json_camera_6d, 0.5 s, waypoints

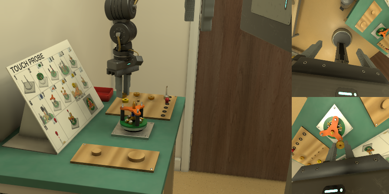R -79 -15 1382, -3 94 34, -64 24 -73, 25. L 111 -166 871, -3 94 34, -18 -34 92, 110. Camera 592, 3 -94 -34
{"right": {"position": [-0.079, -0.015, 1.382], "rotation": [0.772, 0.236, -0.590, -0.635, 0.244, -0.733], "gripper": 0.025}, "left": {"position": [0.111, -0.166, 0.871], "rotation": [-0.983, 0.036, -0.182, -0.184, -0.343, 0.921], "gripper": 0.110}}

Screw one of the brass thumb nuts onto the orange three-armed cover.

{"right": {"position": [-0.079, -0.015, 1.381], "rotation": [0.771, 0.236, -0.591, -0.636, 0.244, -0.732], "gripper": 0.015}, "left": {"position": [0.110, -0.166, 0.871], "rotation": [-0.982, 0.037, -0.184, -0.185, -0.343, 0.921], "gripper": 0.110}}
